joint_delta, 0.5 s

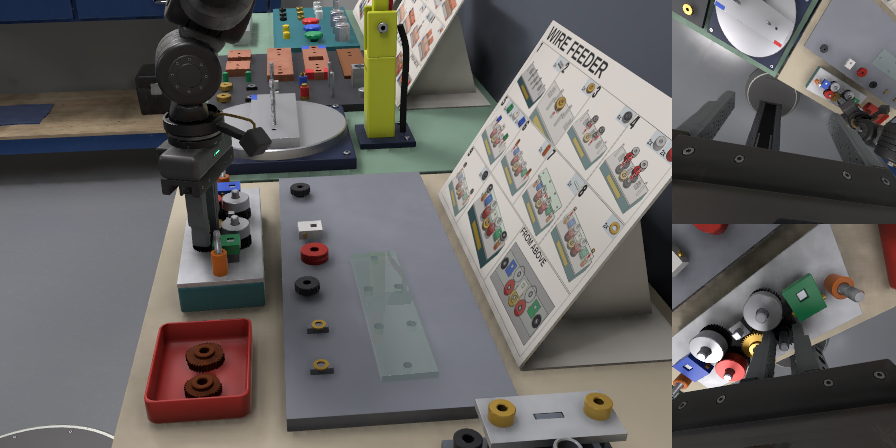R joints 85 44 -122 129 -63 -24 26, 347 -292 66, 0 0 -100, -58 -81 0, 21. L joints 142 -4 -120 96 -50 49 -167, 457 -10 447, 0 0 -100, 0 -100 0, 110. Torso joints 859. Camera 196 -1110 504, 33 82 -47, 93 -38 -2

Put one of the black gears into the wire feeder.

R500501500500500500499515
